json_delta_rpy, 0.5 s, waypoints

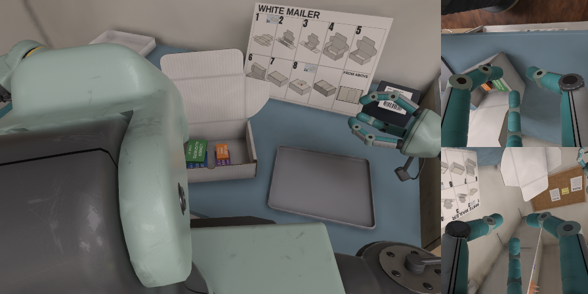R 405 -331 1107, 70 70 -10, -40 51 76, 38, tips 0 -27 147, 23 13 146, -23 13 146. L 429 213 1024, 0 -31 -95, -1 95 -31, 37, tips 0 27 147, 23 -13 146, -23 -13 147. Base. Camera -13 -47 1511, 65 3 -76, -3 -100 -6

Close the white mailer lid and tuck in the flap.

{"right": {"position": {"x": 38.6, "y": 34.1, "z": 3.2}, "rotation": {"roll": -0.7, "pitch": 2.9, "yaw": 9.3}, "grip": 0.29, "thumb": {"thumb_x": 0.0, "thumb_y": -2.6, "thumb_z": 0.0}, "index": {"index_x": 0.2, "index_y": 0.1, "index_z": 0.1}, "middle": {"middle_x": -1.6, "middle_y": 1.1, "middle_z": 0.0}}, "left": {"position": {"x": 15.9, "y": -35.7, "z": -22.5}, "rotation": {"roll": -0.1, "pitch": -0.2, "yaw": 0.0}, "grip": 0.27, "thumb": {"thumb_x": 0.0, "thumb_y": 0.2, "thumb_z": 0.1}, "index": {"index_x": 0.1, "index_y": -0.2, "index_z": 0.4}, "middle": {"middle_x": -0.1, "middle_y": -0.2, "middle_z": 0.4}}, "base": {"forward": 0.2, "left": -0.6, "turn_left": 0.0}}
